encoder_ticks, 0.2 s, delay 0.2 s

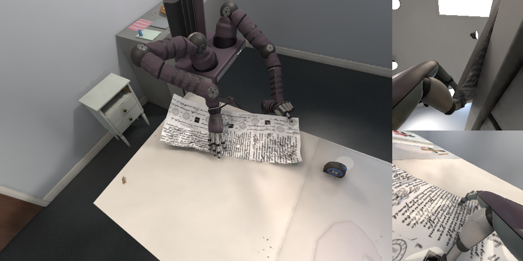R joints -68 -50 -96 128 50 -55 -64, 409 -518 903, 31 6 -95, 36 -93 6, 114, tips 18 -44 126, 22 116 139, 4 171 116, -18 161 111, -41 136 96. L joints 7 117 44 45 96 76 162, 656 -274 910, 78 -62 5, 8 2 -100, 0, tips 15 -30 141, 15 -44 142, 7 -37 66, -9 -37 58, -23 -36 52. Torso joints 595. Camera 664 -994 1754, -40 42 -81, 83 54 -13
1274,1475,952,3503,2613,1422,1316,114,18,-44,126,22,116,139,4,171,116,-18,161,111,-41,136,96,2123,3383,2546,2563,3145,2918,3890,0,15,-30,141,15,-44,142,7,-37,66,-9,-37,58,-23,-36,52,595

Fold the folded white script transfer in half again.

1281,1491,966,3502,2644,1412,1321,114,17,-43,127,21,115,139,4,171,116,-18,161,111,-41,136,96,2125,3382,2546,2566,3145,2918,3889,0,16,-44,137,17,-31,136,7,-37,66,-9,-37,58,-23,-36,52,594
